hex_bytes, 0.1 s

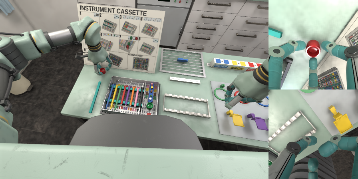R 366 430 208, 0 100 0, 21 0 -98, 10, tips 0 0 147, 17 10 108, -17 9 108. L -178 532 449, 0 100 0, -72 0 70, 36, tips 0 26 147, 22 -13 147, -22 -13 147. Base. Head 2 59. Camera 554, 0 86 51, 100 0 0

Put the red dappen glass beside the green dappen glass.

800800800800800800EDD800800800800800800800800800800800800800800800CB98007BF8007BF82880183481C801800800800800800
